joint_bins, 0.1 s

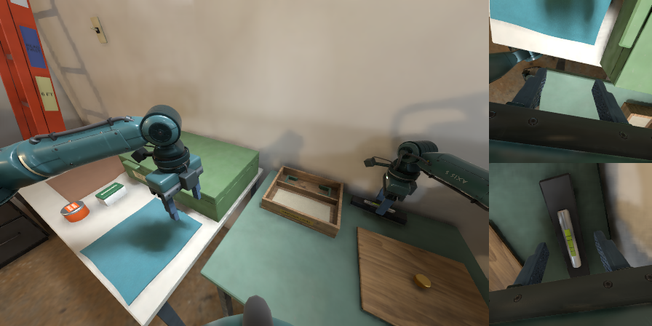R joints 74 56 -74 66 -99 89 -49, 533 -444 45, 0 0 -100, 86 -52 0, 65. L joints 90 47 -78 117 96 -101 -45, 390 170 163, 0 0 -100, 90 -43 0, 65. Torso joints 256. Base. Camera 118 5 482, 82 5 -56, 6 -100 0

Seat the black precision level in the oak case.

126 127 127 126 128 125 127 152 128 128 128 128 128 128 128 152 128 128 128 128
